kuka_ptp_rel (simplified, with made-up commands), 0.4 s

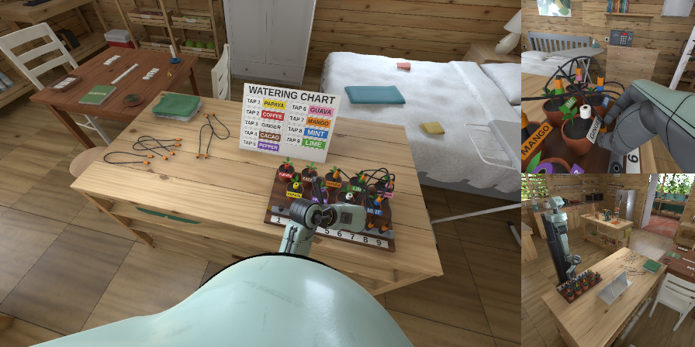R joints 7 -5 128 -43 -85 84, 514 -197 903, 53 -18 -83, -7 -98 17, 9, tips 19 36 149, 21 76 150, 8 52 89, -14 49 79. Torso joints 602. Base. Camera 102 18 1575, 59 15 -79, 25 -97 0

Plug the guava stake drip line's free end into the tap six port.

PTP_REL {A1 -0.07, A2 1.01, A3 -0.29, A4 0.33, A5 -1.55, A6 1.11}
